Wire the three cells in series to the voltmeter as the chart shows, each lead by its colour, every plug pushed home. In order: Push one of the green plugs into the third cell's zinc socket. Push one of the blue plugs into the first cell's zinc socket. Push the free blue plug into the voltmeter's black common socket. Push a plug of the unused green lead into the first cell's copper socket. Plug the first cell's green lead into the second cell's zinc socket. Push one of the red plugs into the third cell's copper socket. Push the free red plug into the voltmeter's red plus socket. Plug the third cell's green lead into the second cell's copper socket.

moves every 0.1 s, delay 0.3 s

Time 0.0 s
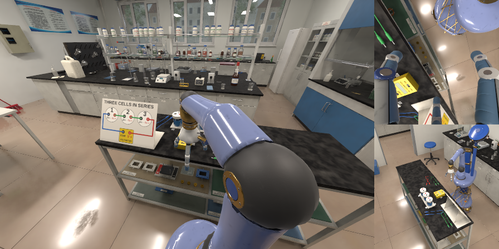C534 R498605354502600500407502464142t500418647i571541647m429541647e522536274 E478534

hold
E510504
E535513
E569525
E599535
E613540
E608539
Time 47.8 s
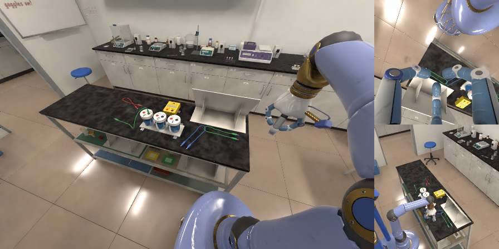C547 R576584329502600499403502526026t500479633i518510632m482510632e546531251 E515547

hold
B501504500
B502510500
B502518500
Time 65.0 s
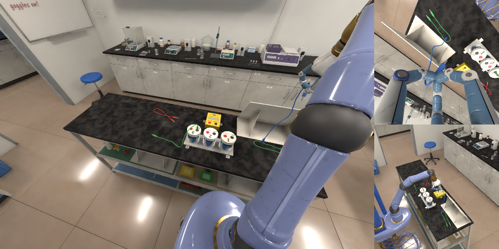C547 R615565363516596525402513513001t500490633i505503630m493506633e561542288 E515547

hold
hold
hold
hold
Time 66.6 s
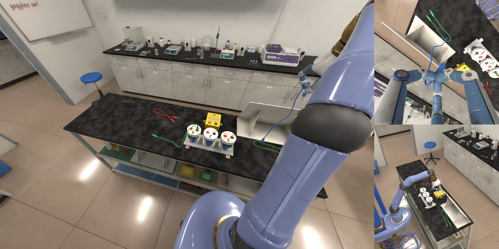C547 R615565363516596525402513513001t500490633i505503630m493506633e561542288 E515547

hold
hold
hold
hold
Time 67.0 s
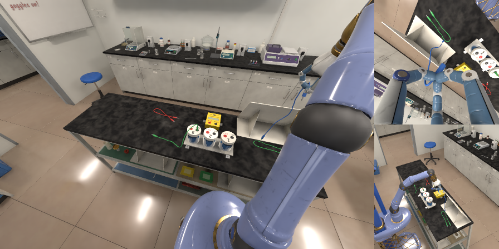C547 R615565363516596525402513513001t500490633i505503630m493506633e561542288 E515547

hold
hold
hold
hold
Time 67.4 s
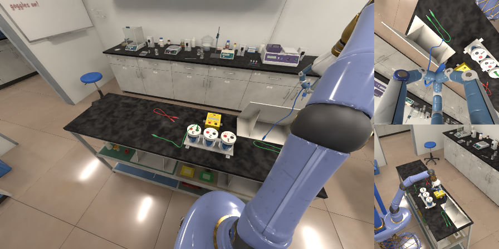C547 R615565363516596525402513513001t500490633i505503630m493506633e561542288 E515547

hold
hold
R500500498501503501500
R501501496502506502500
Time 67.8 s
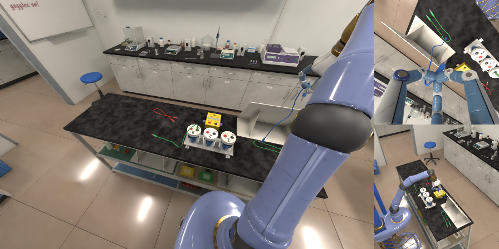C547 R615565363516596525402513513001t500490633i505503630m493506633e561542288 E515547

R502501492503511503500
R502502489503515504500
R502504487504520505500
R503505485506524507500i495498497m508493493
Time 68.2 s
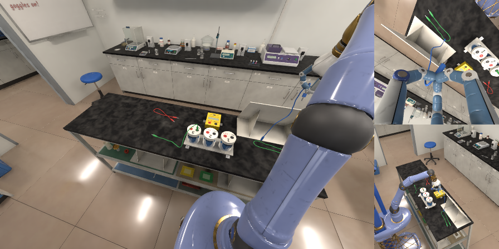C547 R615565362516595525402512516001t500490633i505503630m493506633e560541287 E515547

R504506483507526508500t500507495i494497496m509493492
R504507481507527509500t500508495m510492492
R504507481506528509500i493496495m510492491
R504506481506528509500
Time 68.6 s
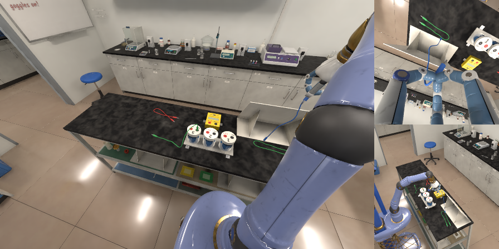C547 R617566357516595527411502545001t500490633i505503630m493506633e557538281 E515547

R504506481506528509500
R504505481507528510500
R504505481507527510500
R504506482507527510500
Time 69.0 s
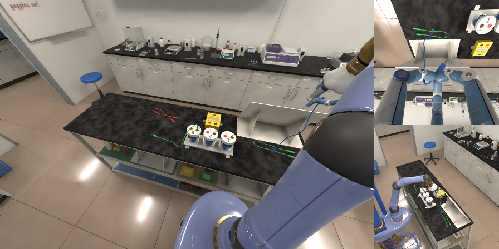C547 R620569351515594530432488573001t500490633i505503630m493506633e554534272 E515547

R502508483507527511500
R501509485507527511500
R500510489507527511500
R499511493506527512500
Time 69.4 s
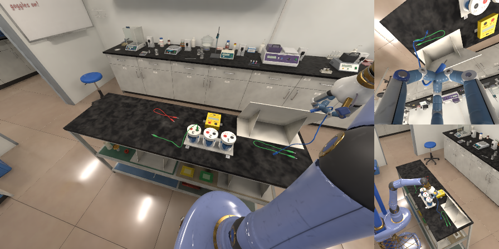C547 R623572341515593534475470592001t500490633i505503630m493506633e551532264 E515547

R496514496506527512500
R494517499507527512500
R493518501507527512500
R493518503507526513500
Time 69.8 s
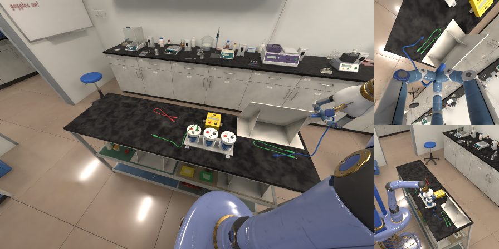C547 R624576335514591538513460591001t500490633i505503630m493506633e550531258 E515547

R492518504507526513500
R492518503508526513500
R492518502508526513500
R492517502507526514500
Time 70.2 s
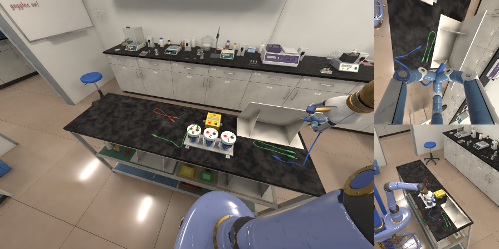C547 R622585334513590542558459570001t500490633i505503630m493506633e548531253 E515547

R491515504507526514500
R490514504507526514500
R488513504507526514500
R487512505508525515500
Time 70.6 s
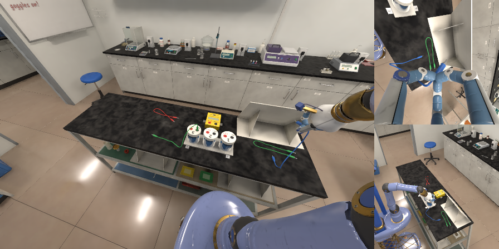C547 R618593334513587547587467537001t500490633i505503630m493506633e547531250 E515547

R486512507508525515500
R485511507507525515500
R484510508507525515500
R484509508508524516500
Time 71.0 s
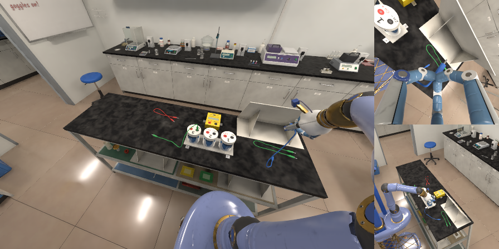C547 R612600335513585551599486499001t500490633i505503630m493506633e546531247 E515547

R485509508508524516500
R485509507507525516500
R485510507507525517500
R484510508508524517500
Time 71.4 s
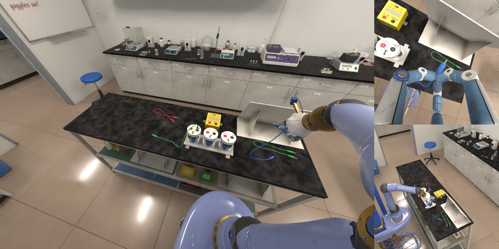C547 R604605338514582555592510463001t500490633i505503630m493506633e545531246 E515547

R485509508508524517500
R485509508508523517500
R485510507507523517500
R484510507507523518500
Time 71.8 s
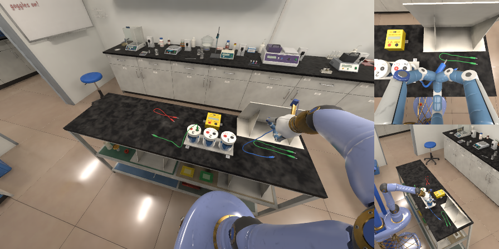C547 R596609342515579559568535435001t500490633i505503630m493506633e543531245 E515547

R483509508508523518500
R483510508508523518500
R484510508508523518500
R484510508507523519500
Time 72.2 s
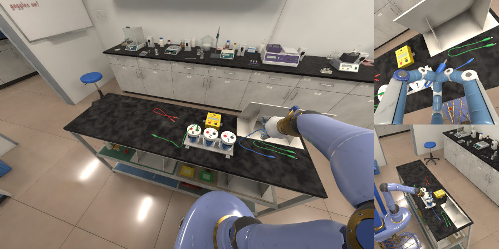C547 R589613346516577562531556423001t500490633i505503630m493506633e542531246 E515547

R484509507507522519500
R485509507508522519500
R485510507508522519500
R484511508508521520500
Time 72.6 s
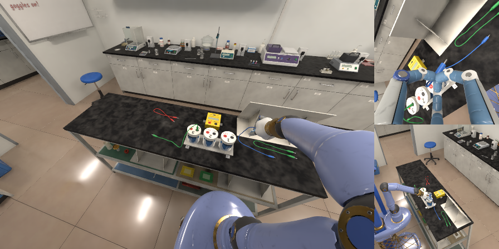C547 R582617350518574565493567426001t500490633i505503630m493506633e541531247 E515547

R483510508508521520500
R484509508507521519500
R487507506506517516500
R490506505505513513500
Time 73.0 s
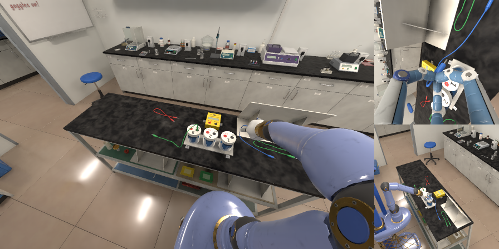C547 R574621355518571568447565446001t500490633i505503630m493506633e541531249 E515547

R491504505505511512500
R492503504504510510500
R494503502502507507500e509499502
R496503502502505506500t500506496i495498497m508493494e512500501
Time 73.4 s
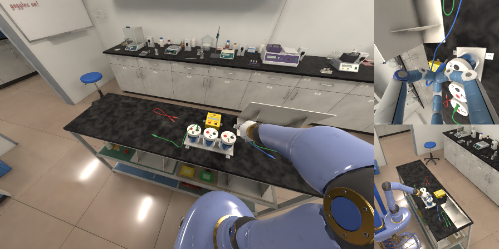C547 R568623359519570569421553468001t500490633i505503630m493506633e542531252 E515547

R496502502502504505500e514501500
R496502502503504504500e515501499
R496503501502505504500e516501501
R497503502502505505500e518502501
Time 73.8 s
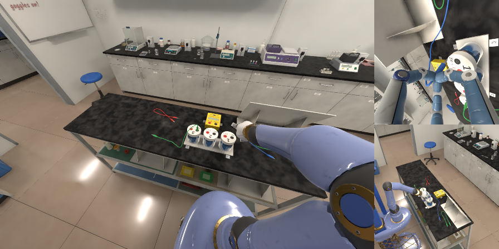C547 R566624360519569570412544480001t500490633i505503630m493506633e545531253 E515547

R497503502502504505500
R495504503502505506500e531505502
R493508504503508508500e559514505
R493513504503509509500e577525511
